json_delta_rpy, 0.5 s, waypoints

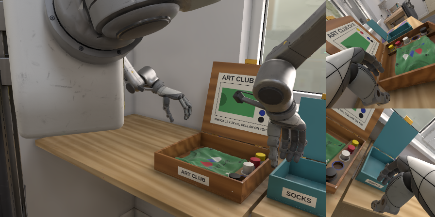R 542 -70 177, 0 0 -100, 95 30 0, 49, tips 13 18 134, 25 84 135, 7 83 135, -11 84 131. L 524 471 140, 20 -22 -96, -69 66 -30, 51, tips 13 -17 134, 25 -84 135, 7 -84 136, -11 -85 132. Base. Camera -4 -558 471, 39 89 -25, 92 -40 2

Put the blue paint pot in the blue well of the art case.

{"right": {"position": {"x": 0.8, "y": -0.9, "z": -0.8}, "rotation": {"roll": 0.0, "pitch": 0.1, "yaw": 0.0}, "thumb": {"thumb_x": -0.1, "thumb_y": -0.2, "thumb_z": 0.0}, "index": {"index_x": 0.0, "index_y": 0.1, "index_z": 0.0}, "middle": {"middle_x": 0.0, "middle_y": 0.1, "middle_z": 0.0}, "ring": {"ring_x": 0.0, "ring_y": -0.2, "ring_z": 0.0}}, "left": {"position": {"x": 59.4, "y": 61.4, "z": -20.0}, "rotation": {"roll": 0.6, "pitch": -0.2, "yaw": -3.2}, "middle": {"middle_x": 0.0, "middle_y": 0.2, "middle_z": 0.0}, "ring": {"ring_x": 0.0, "ring_y": 0.8, "ring_z": -0.3}}, "base": {"forward": 0.1, "left": -0.2, "turn_left": 0.0}}
